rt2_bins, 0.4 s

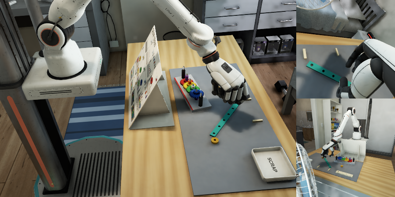R 722 -159 86, -1 -1 -100, 74 -67 0, 18, tips 24 39 155, 24 95 157, 9 62 105, -14 57 93, -31 55 84. Base. Camera 427 -1044 842, -2 78 -63, 100 -3 -7

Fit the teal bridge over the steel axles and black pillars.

0 132 123 101 129 129 140 221 128 128 128 128 128 128 128 128 128 128 128 128 128 128 128 128 128 128
